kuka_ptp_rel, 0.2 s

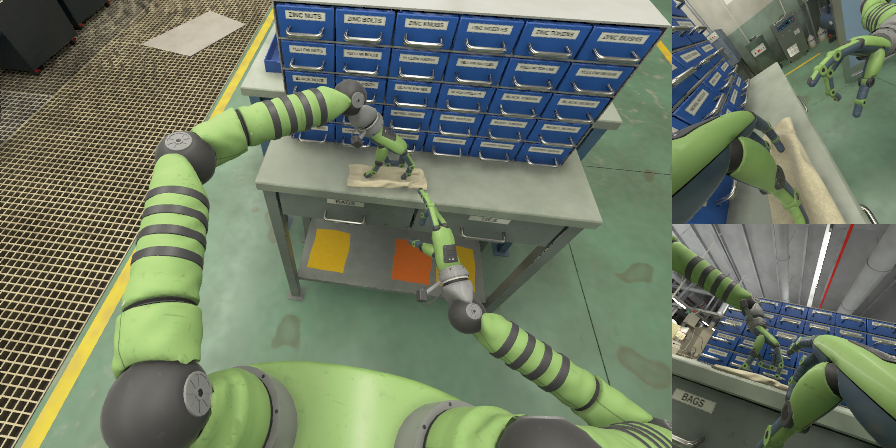R joints 83 104 55 138 -51 -43 -78, 554 -121 855, 79 41 -46, 50 0 87, 88, tips 17 -15 145, 25 131 136, 5 46 130. L joints 19 78 66 75 -60 57 -41, 694 -29 874, 0 0 -100, -7 100 0, 56, tips 16 10 143, 15 -90 143, 6 -34 81. Torso joints 453. Camera 43 10 1555, 56 9 -82, 15 -99 0

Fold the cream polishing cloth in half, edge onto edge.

R: GRIP(83.3)
R: SET_thumb({thumb_x 0.1, thumb_y 1.6, thumb_z -0.4})
R: SET_middle({middle_x 0.0, middle_y -3.5, middle_z -3.5})
L: GRIP(57.1)
